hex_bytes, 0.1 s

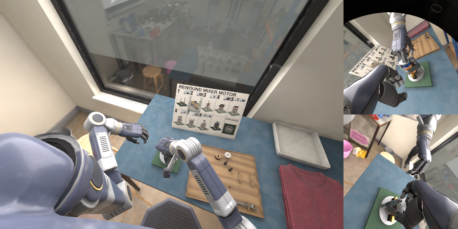R -29 627 259, 6 99 8, -82 0 57, 6, tips 17 32 106, 18 62 107, 6 44 74, -10 40 66, -21 39 59. L -159 610 319, 20 98 3, -97 21 -13, 19, tips 15 -30 125, 21 -64 125, 4 -65 126, -12 -65 122, -28 -67 109. Base. Camera 764, 0 77 63, 100 0 0

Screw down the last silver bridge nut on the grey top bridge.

8008008007ED7FD72AF07800800800800800800800800800800800800800800800800800800800800800CC6800800800800800800800800800800800800800800800800800800
